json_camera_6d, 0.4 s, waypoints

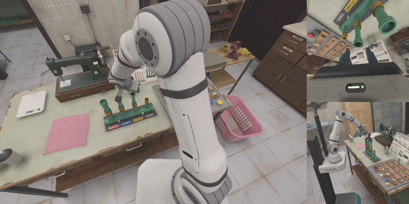R -115 -70 762, 13 17 98, -97 -20 17, 49. Camera 805, 0 -62 -78
{"arm": {"position": [-0.115, -0.070, 0.762], "rotation": [-0.225, 0.965, -0.138, -0.965, -0.201, 0.168], "gripper": 0.049}}

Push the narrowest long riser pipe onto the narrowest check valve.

{"arm": {"position": [-0.004, -0.142, 0.845], "rotation": [-0.175, 0.926, -0.334, -0.982, -0.141, 0.124], "gripper": 0.049}}
